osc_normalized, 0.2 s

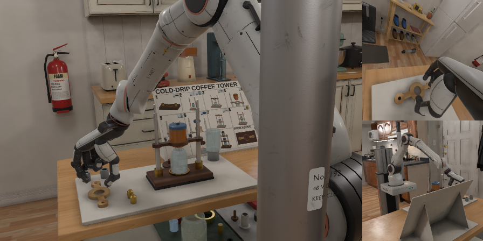R 684 262 55, 0 0 -100, 70 71 0, 36, tips 22 26 165, 22 106 166, 9 62 105, -14 57 94, -30 56 84. Camera -254 313 466, 92 -31 -25, -33 -94 -4

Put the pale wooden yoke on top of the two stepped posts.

[0.000, -0.007, -0.052, 0.000, 0.000, 0.000, 0.46, 0.000, 0.000, 0.000, 0.000, 0.000, 0.000, 0.000, 0.000, 0.000, 0.000, 0.000, 0.000, 0.000, 0.000, 0.000]
